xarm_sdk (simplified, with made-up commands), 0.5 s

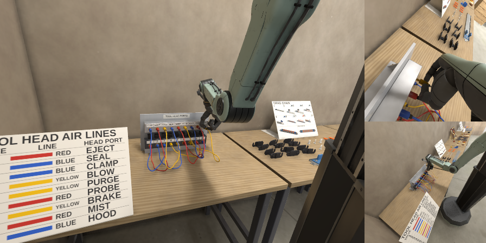R 364 -482 142, 32 15 -93, -71 -61 -35, 0, tips 22 42 129, 25 68 131, 8 54 76, -13 51 67. Base. Camera 103 386 491, 41 -85 -32, -89 -45 6
arm.set_servo_cartesian([363.6, -481.7, 142.0, -159.6, -5.0, -51.3])
arm.set_gripper_position(3)
arm.move_thumb(22.3, 41.5, 128.6)
arm.move_index(24.6, 68.0, 130.6)
arm.move_middle(8.3, 54.0, 76.1)
arm.move_ring(-13.4, 51.5, 67.5)
base.move(0.0, 0.0, 0.0)

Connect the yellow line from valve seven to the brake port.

arm.set_servo_cartesian([367.2, -485.1, 141.4, -159.6, -5.0, -51.2])
arm.set_gripper_position(0)
arm.move_thumb(23.2, 46.6, 126.9)
arm.move_index(25.6, 62.6, 127.7)
arm.move_middle(8.3, 54.0, 76.0)
arm.move_ring(-13.4, 51.1, 67.7)
base.move(-0.1, 0.0, 0.0)
